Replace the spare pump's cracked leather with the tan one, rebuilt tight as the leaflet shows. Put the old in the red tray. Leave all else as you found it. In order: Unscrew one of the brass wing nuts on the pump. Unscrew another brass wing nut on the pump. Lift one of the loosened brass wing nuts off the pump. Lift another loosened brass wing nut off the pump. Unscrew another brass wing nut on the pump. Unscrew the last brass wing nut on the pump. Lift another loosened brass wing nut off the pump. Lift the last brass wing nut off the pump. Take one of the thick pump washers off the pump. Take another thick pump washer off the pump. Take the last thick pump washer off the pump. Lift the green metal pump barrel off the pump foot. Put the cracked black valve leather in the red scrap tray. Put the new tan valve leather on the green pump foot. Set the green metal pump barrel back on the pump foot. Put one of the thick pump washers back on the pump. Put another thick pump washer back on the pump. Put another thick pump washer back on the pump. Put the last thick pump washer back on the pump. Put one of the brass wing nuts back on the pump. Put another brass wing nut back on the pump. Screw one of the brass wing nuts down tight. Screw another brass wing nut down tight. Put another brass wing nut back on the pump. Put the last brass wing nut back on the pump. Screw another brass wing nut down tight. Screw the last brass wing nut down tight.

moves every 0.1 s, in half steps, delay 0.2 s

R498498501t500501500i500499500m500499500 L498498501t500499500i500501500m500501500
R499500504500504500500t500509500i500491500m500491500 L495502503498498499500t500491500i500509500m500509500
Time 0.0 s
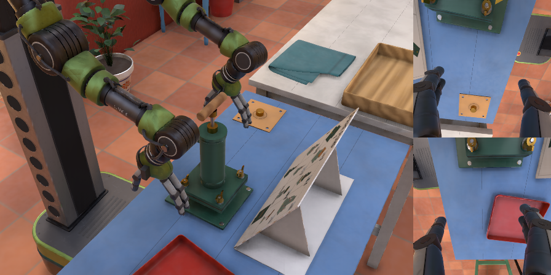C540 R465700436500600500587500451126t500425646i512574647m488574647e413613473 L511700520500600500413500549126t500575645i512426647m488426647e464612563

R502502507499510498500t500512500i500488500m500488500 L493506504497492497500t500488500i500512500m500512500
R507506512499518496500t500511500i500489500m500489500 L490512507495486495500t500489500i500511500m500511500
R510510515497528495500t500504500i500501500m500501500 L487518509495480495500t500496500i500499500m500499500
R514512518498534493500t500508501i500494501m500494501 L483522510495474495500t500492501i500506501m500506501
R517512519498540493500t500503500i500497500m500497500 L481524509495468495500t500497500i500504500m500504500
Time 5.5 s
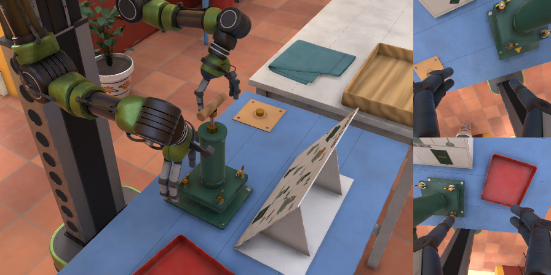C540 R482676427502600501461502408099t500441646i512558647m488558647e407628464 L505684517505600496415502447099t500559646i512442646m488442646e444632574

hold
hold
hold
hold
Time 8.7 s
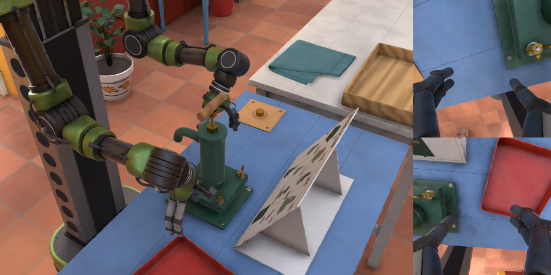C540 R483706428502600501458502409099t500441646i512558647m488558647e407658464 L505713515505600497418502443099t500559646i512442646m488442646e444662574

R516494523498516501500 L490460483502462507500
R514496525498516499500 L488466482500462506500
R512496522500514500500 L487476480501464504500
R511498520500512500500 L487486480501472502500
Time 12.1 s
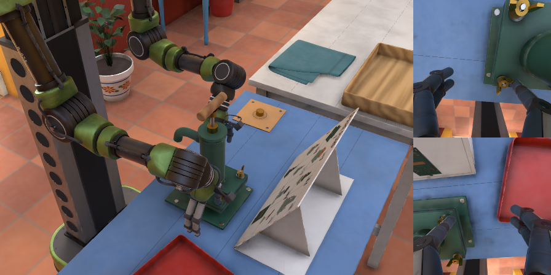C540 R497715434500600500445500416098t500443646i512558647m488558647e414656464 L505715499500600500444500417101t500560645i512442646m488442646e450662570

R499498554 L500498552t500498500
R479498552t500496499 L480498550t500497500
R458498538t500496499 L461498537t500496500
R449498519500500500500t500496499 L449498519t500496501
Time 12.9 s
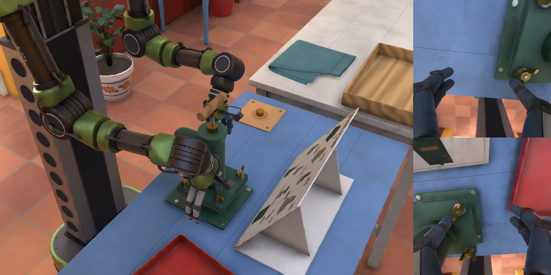C540 R493715443500600500444500417104t500437644i512558647m488558647e406659469 L501715508500600500445500416096t500556646i512442646m488442646e442662576

R514498450t500505501 L514500452t500505499
R532498459t500506502 L532498461t500506499
R549496474t500507502 L545498480t500506499
R553498496 L552498498
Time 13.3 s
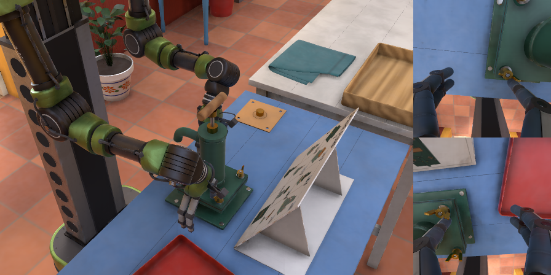C540 R491715436500600501445501416103t500437644i512558647m488558647e410658465 L500715500500600501445501417097t500556646i512442646m488442646e447662573

R546498521 L546498521
R534498541 L532498540
R512498553t500498499 L510498553t500498500
R491496556t500496499 L491498556t500496500
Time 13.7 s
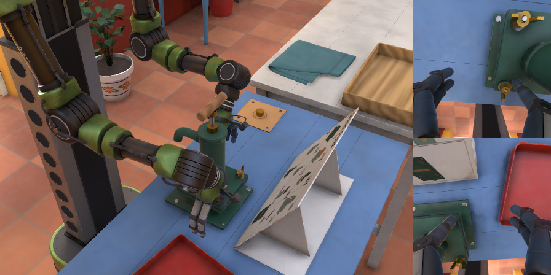C540 R500715434500600500445500417096t500444646i512558647m488558647e415656464 L508715500500600500445500417104t500563645i512442646m488442646e451662570

R469498545t500495499 L471498544t500495501
R454498531t500494499 L454498529t500494501
R448500508 L448500508
R447498487 L447500489
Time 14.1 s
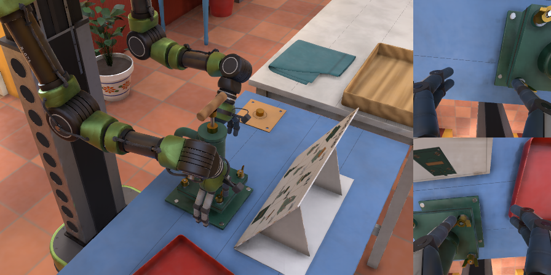C540 R499715443500600500444500417098t500442646i512558647m488558647e410658468 L507715508500600500445500416101t500561645i512442646m488442646e445662574

R462498466 L460498466
R476500454 L476498452
R502500449t500503501 L500498448t500503500
R520498452t500505501 L522500452t500504500
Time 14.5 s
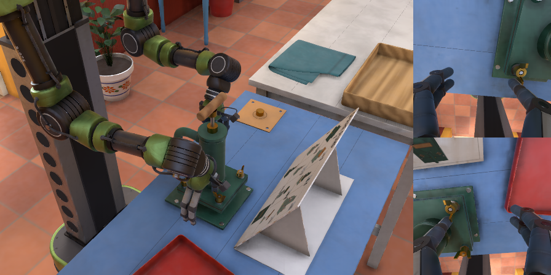C540 R491715441500600500444500417104t500437645i512558647m488558647e406659469 L499715506500600500445501416096t500555646i512442646m488442646e443662576

R538498467t500506501 L538498469t500505500
R553498482t500506501 L550498485
R552500508 L551498510t500503499
R543498531 L543498531
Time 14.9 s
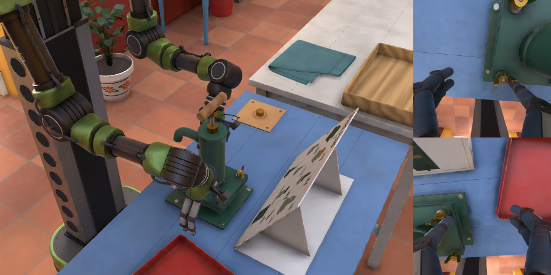C540 R495715433500600500445500416098t500442646i512558647m488558647e412657464 L503715498500600501444500417101t500560646i512442646m488442646e449662571

R524496546t500498500 L524498548
R503496555 L504498553t500497500
R481496551t500496499 L480498550t500496501
R463498542t500495499 L464498540t500495501
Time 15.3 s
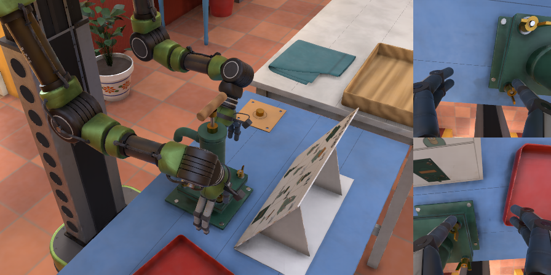C540 R501715438500600500445500417095t500445646i512558647m488558647e415656465 L509715503500600500445500417104t500564645i512442646m488442646e449662571

R451498519t500495499 L450500521t500495501
R446500501t500496499 L446500501t500496501
R452500478 L451500476
R465500461 L464498459
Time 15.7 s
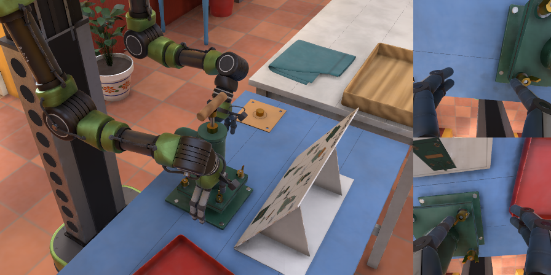C540 R496715444500600500444500417101t500439645i512558647m488558647e408659469 L504715509500600500445500416098t500558646i512442646m488442646e443662576

R487498451 L488498449t500502500
R508498448t500503501 L508498448t500504499
R528498458t500505502 L530498461t500505499
R544498469t500506502 L544498475t500506499
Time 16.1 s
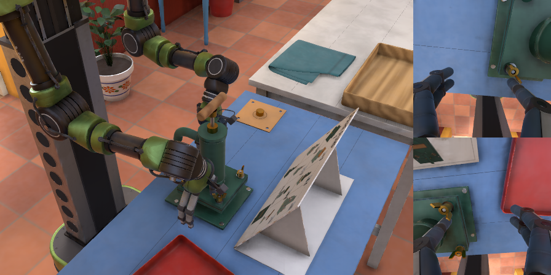C540 R491715438500600500445500417105t500436644i512558647m488558647e408659467 L499715502500600500445501417095t500554646i512442646m488442646e445662574

R554500492 L551498496t500505499
R551498517t500502500 L549498516
R537498539 L535498537
R516496552 L517498551
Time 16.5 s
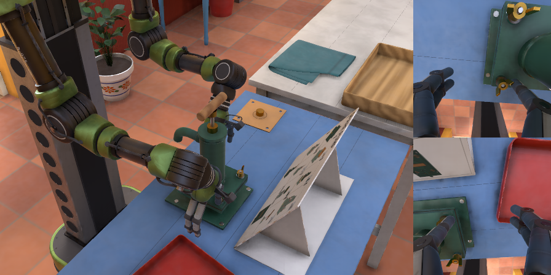C540 R499715434500600500445500416097t500443646i512558647m488558647e415656463 L507715499500600500444500417103t500563645i512442646m488442646e451662569

R493496554t500497500 L493498554t500497501
R474496549t500496499 L474498549t500496501
R458498532t500495499 L458498532t500494501
R448500514t500495499 L448500514
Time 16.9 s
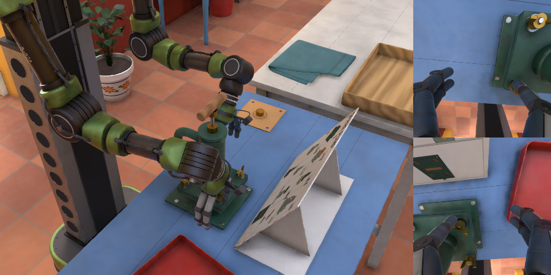C540 R500714441500600500445500417096t500444646i512558647m488558647e413657467 L509715506500600500445500416104t500563645i512442646m488442646e447662572

R447500489 L446500491t500497500
R454500470 L454500470t500499500
R473498455 L473498455t500501500
R496498449t500503501 L494498448t500503500
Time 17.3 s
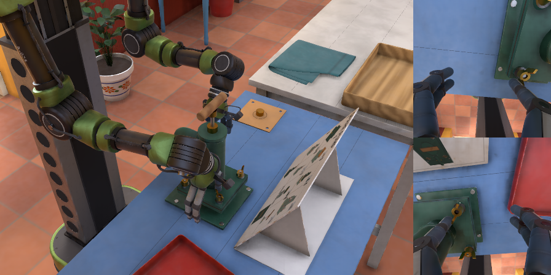C540 R493714443500600500444500417103t500437645i512558647m488558647e406659469 L501715508500600500445500416097t500556646i512442646m488442646e443662576

R520498452t500505501 L520498452t500504500
R536498462t500506501 L537498465t500505500
R545498480t500506501 L542498483t500505499
R537498500t500502500 L537498500t500502499
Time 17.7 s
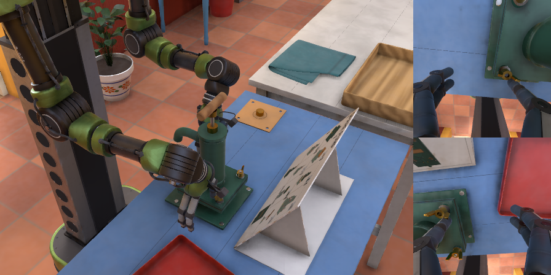C540 R492714435500600500445501416102t500438645i512558647m488558647e410658465 L500715500500600500445501417097t500557646i512442646m488442646e448662572

R519488505 L519490507
R505476504t500499500 L503478503
R500466508 L489468495498500499500
R504464522 L481464486498500501500
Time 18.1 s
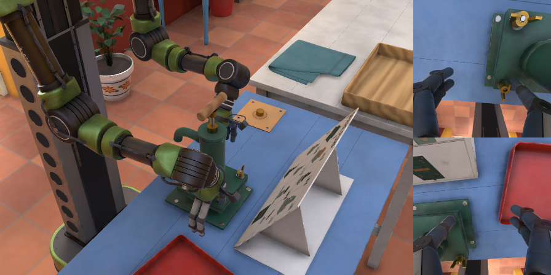C540 R498714433500600500445500417099t500442645i512558647m488558647e414656464 L506714499500600500445500417100t500560645i512442646m488442646e450662570

R517474551 L467472476497500503500
R525486572 L459484470495500503500
R520494560 L465494478
R511496534 L480498490498500501500
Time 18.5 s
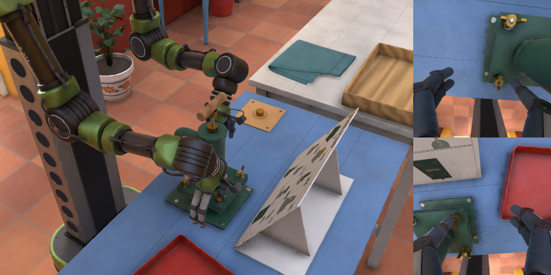C540 R499708439500600500445500417100t500441645i512558647m488558647e414657466 L502709496499600499445499417100t500560645i512442646m488442646e450662570

R501498511
hold
hold
hold
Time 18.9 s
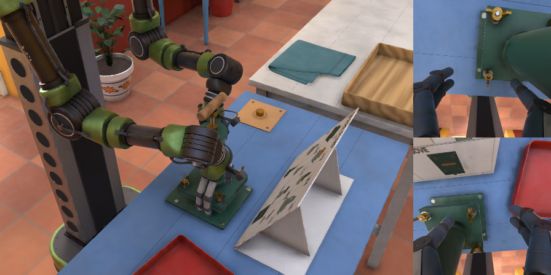C540 R502708445500600500445500417100t500441645i512558647m488558647e414657467 L499708494498600498445497417100t500560645i512442646m488442646e449662571

hold
R505496518500504500500t500508500i500492500m500492500 L491498493498502501500t500490500i500509500m500509500
R510496532500506500500t500512500i500489500m500489500 L483496487498504501500t500487500i500513500m500513500
R513498541500508500500t500512500i500489500m500489500 L478498483498506501500t500487500i500513500m500513500
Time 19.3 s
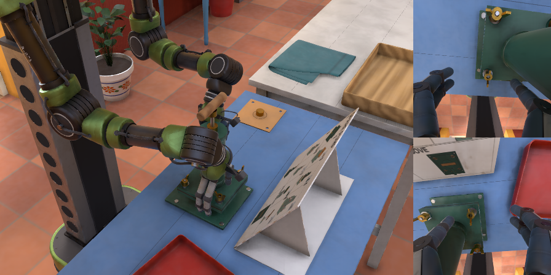C540 R502708445500600500444500417098t500442646i512557647m488557647e414657467 L499708493498600497445497417098t500558645i512443646m488443646e449662571

R511504536t500512500i500489500m500489500 L479502486498504501500t500487500i500513500m500513500
R508510523500504500500t500512500i500488500m500488500 L486510492t500487500i500512500m500512500
R503518511t500512500i500488500m500488500 L493516496t500488500i500512500m500512500
R499522504t500512500i500488500m500488500 L496522499t500488500i500512500m500512500
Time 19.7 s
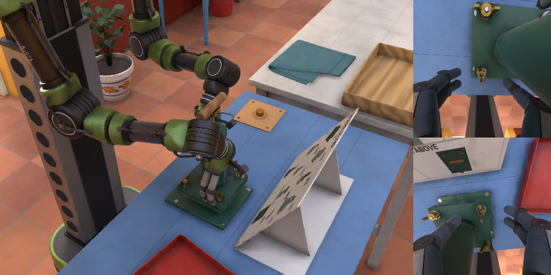C540 R504709451500600500441500419069t500457646i512543647m488543647e414657469 L496709491497600496443495418065t500541645i512459646m488459646e449662571

R498524501t500512500i500488500m500488500 L498526501t500488500i500512500m500512500
R498524501t500511500i500488500m500488500 L498524501t500498500i500502500m500502500
R498520499t500507499i500494499m500494499 L499520502t500489497i500508498m500508498
R498516499t500503500i500497500m500497500 L499516502t500496500i500505500m500505500
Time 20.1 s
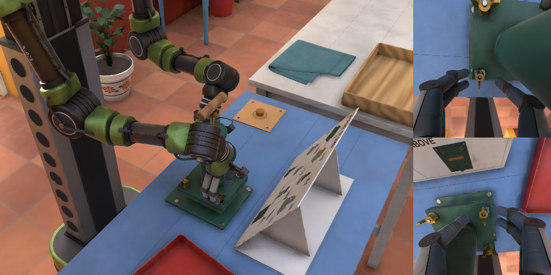C540 R504713451500600500441500419038t500472646i512527647m488527647e414657469 L495713490497600496443495418041t500529645i512471646m488471646e449662571

R498512501t500506499i500495499m500495499 L499510502t500490498i500508499m500508499
Rt500513496i500490497m500490497 L498506501t500501502i500501501m500501501
Rt500503499i500497499m500497499 Lt500496500i500503500m500503500
Rt500496501i500502501m500502501 Lt500503502i500499501m500499501
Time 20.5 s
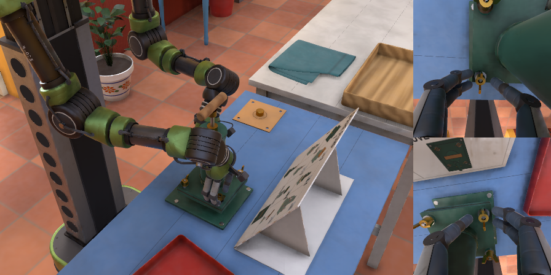C540 R504715451500600500441500419027t500479644i512522646m488522646e414657469 L496715490497600496443495418027t500522644i512477646m488477646e449662571

hold
Ri500503501m500503501
Rt500503500i500497500m500497500 Lt500496500i500504500m500504500
Ri500495500m500495500 L498498499500502500500t500494500i500505500m500505500
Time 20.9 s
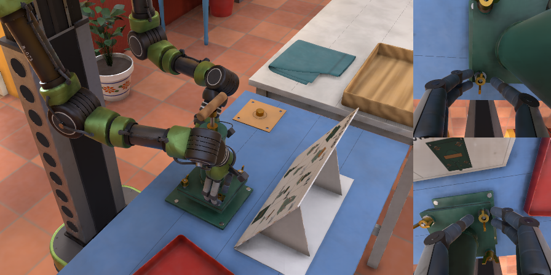C540 R504715451500600500441500419031t500475645i512524647m488524647e414657469 L495716490497600496443495418030t500524646i512477647m488477647e449662571

R500498500500502500500t500505500 Li500505500m500505500
Rt500504500i500495500m500495500 Lt500494500i500505500m500505500
R500498500500500500500t500504500i500495500m500495500 Lt500494500i500505500m500505500
Rt500504500i500495500m500495500 Lt500494500i500505500m500505500
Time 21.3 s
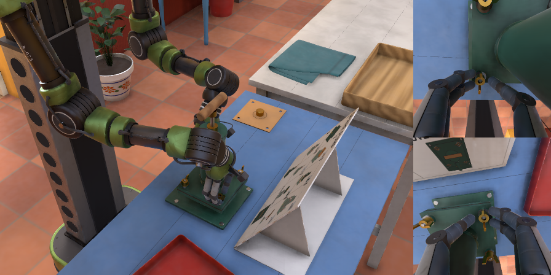C540 R504715451500600500440500420022t500480645i512519646m488519646e414657469 L495715490497600496442495419019t500518646i512482647m488482647e449662571

Rt500504500i500495500m500495500 Lt500494500i500505500m500505500
Rt500504500i500495500m500495500 Lt500494500i500505500m500505500
Rt500504500i500495500m500499500 Lt500500499i500505500m500500499
Rt500504500i500495500m500501500 L499500502t500495498i500503499m500504499
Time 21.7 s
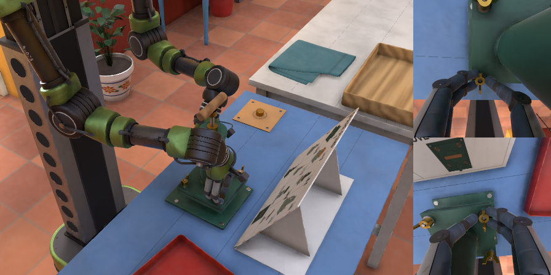C540 R504715451500600500441500420012t500485645i512514647m488514647e414657469 L495715490497600496442495419010t500513646i512486647m488485647e449662571

Rt500501499i500498499m500497499 Lt500491495i500506497m500508497
Rt500505498i500495498m500493498 Lt500487494i500507496m500510496
R498500501t500506497i500495497m500492497 Lt500490496i500506497m500508497
Rt500507497i500494497m500492497
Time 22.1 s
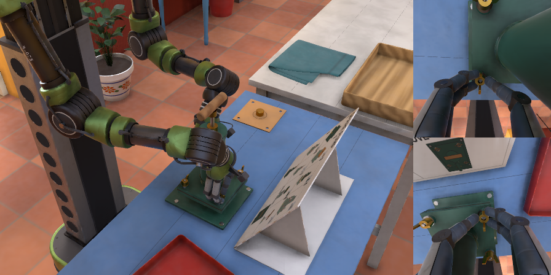C540 R504715451500600500441500420010t500486645i512512647m488514647e414657469 L495715490497600496442495419008t500512645i512488646m488486647e449662571

R498496501t500508497 L499496502
R499488502i500494498 L500488500
R499478502 L500478500
R499468498500504500500 L497472510500498500500t500490496i500506498m500508497
